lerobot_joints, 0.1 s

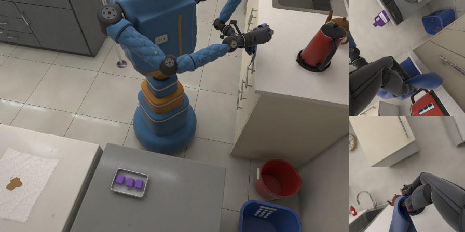R joints 72 -18 -82 70 -156 9 -78, 382 391 1177, -36 88 -30, 80 46 38, 0, tips 17 37 125, 24 51 125, 6 52 125, -13 48 121. L joints 63 92 -148 131 97 88 -127, 258 461 958, 73 68 -9, -68 73 1, 4, tips 17 -31 125, 24 -51 125, 6 -52 126, -13 -48 121. Torso joints 421. Camera 939 -480 1888, -45 28 -85, 54 84 -1
{"right_j1.pos": 71.9, "right_j2.pos": -17.6, "right_j3.pos": -81.7, "right_j4.pos": 70.1, "right_j5.pos": -155.6, "right_j6.pos": 9.0, "right_j7.pos": -77.7, "right_grip.pos": 0, "right_thumb_x.pos": 16.7, "right_thumb_y.pos": 36.5, "right_thumb_z.pos": 125.1, "right_index_x.pos": 23.8, "right_index_y.pos": 50.7, "right_index_z.pos": 125.0, "right_middle_x.pos": 5.6, "right_middle_y.pos": 51.8, "right_middle_z.pos": 125.5, "right_ring_x.pos": -12.6, "right_ring_y.pos": 47.8, "right_ring_z.pos": 120.8, "left_j1.pos": 62.6, "left_j2.pos": 92.3, "left_j3.pos": -147.5, "left_j4.pos": 130.9, "left_j5.pos": 96.8, "left_j6.pos": 87.7, "left_j7.pos": -127.2, "left_grip.pos": 4, "left_thumb_x.pos": 16.6, "left_thumb_y.pos": -31.5, "left_thumb_z.pos": 124.8, "left_index_x.pos": 23.8, "left_index_y.pos": -51.2, "left_index_z.pos": 125.2, "left_middle_x.pos": 5.6, "left_middle_y.pos": -52.1, "left_middle_z.pos": 125.9, "left_ring_x.pos": -12.7, "left_ring_y.pos": -48.3, "left_ring_z.pos": 121.5, "t1.pos": 420.8}

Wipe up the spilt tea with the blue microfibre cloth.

{"right_j1.pos": 73.2, "right_j2.pos": -19.1, "right_j3.pos": -82.9, "right_j4.pos": 68.2, "right_j5.pos": -155.2, "right_j6.pos": 7.8, "right_j7.pos": -78.0, "right_grip.pos": 1, "right_thumb_x.pos": 19.6, "right_thumb_y.pos": 61.5, "right_thumb_z.pos": 116.0, "right_index_x.pos": 23.0, "right_index_y.pos": 38.8, "right_index_z.pos": 120.5, "right_middle_x.pos": 5.6, "right_middle_y.pos": 44.3, "right_middle_z.pos": 121.7, "right_ring_x.pos": -12.5, "right_ring_y.pos": 48.1, "right_ring_z.pos": 120.7, "left_j1.pos": 57.9, "left_j2.pos": 81.1, "left_j3.pos": -147.9, "left_j4.pos": 126.1, "left_j5.pos": 98.8, "left_j6.pos": 103.3, "left_j7.pos": -131.2, "left_grip.pos": 0, "left_thumb_x.pos": 18.9, "left_thumb_y.pos": -56.6, "left_thumb_z.pos": 116.0, "left_index_x.pos": 22.9, "left_index_y.pos": -37.8, "left_index_z.pos": 120.3, "left_middle_x.pos": 5.6, "left_middle_y.pos": -45.2, "left_middle_z.pos": 121.9, "left_ring_x.pos": -13.1, "left_ring_y.pos": -48.3, "left_ring_z.pos": 120.9, "t1.pos": 420.7}
